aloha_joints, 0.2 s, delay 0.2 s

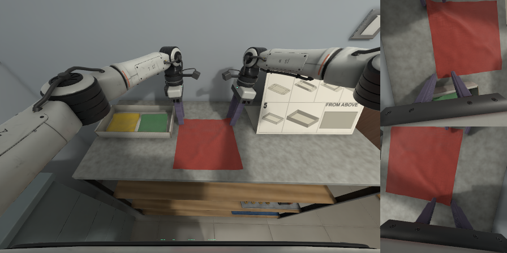R joints 99 22 -118 55 -59 80 -64, 574 -190 923, -14 11 -98, 99 0 -14, 48. L joints 87 -1 -91 33 -81 91 -56, 580 40 923, -15 -10 -98, -99 1 15, 48. Torso joints 387. Base. Head 0 49. Camera 148 0 1353, 66 0 -75, 0 -100 0
[1.519, -0.013, -1.593, 0.580, -1.412, 1.584, -0.984, 0.38, 1.724, 0.379, -2.056, 0.952, -1.030, 1.388, -1.111, 0.38, 0.387, 0.000, 0.000, 0.000, 0.000, 0.848]

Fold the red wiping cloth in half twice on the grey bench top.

[1.548, 0.070, -1.592, 0.766, -1.423, 1.556, -0.884, 0.41, 1.776, 0.426, -2.058, 1.067, -1.056, 1.346, -1.054, 0.41, 0.387, 0.000, 0.000, 0.000, -0.001, 0.848]
